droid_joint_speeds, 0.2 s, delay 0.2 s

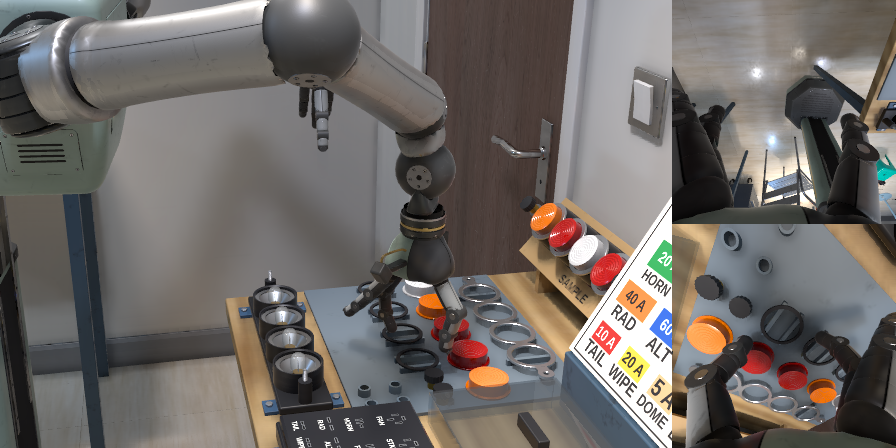R joints 108 32 -127 100 -61 10 20, 536 -200 53, 0 0 -100, -72 70 0, 70, tips 0 -45 145, 23 101 131, 0 43 147, -23 102 129. L joints 137 55 -133 121 -75 20 -121, 446 318 194, 0 0 -100, 0 -100 0, 126, tips 0 76 145, 23 -100 131, 0 -74 147, -23 -100 131. Torso joints 757. Base. Camera 305 -1280 646, 10 92 -37, 99 -11 1

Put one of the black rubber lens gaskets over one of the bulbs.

[-0.15, -0.03, -0.03, -0.07, 0.09, -0.11, -0.02, 0.44, 0.000, 0.000, 0.000, 0.000, 0.000, 0.000, 0.000, 0.000, 0.000, 0.000, 0.000, 0.000, 0.00, 0.00, 0.00, 0.00, 0.00, 0.00, 0.00, 0.00, 0.000, 0.000, 0.000, 0.000, 0.000, 0.000, 0.000, 0.000, 0.000, 0.000, 0.000, 0.000, 0.001, 0.000, 0.000, 0.00]
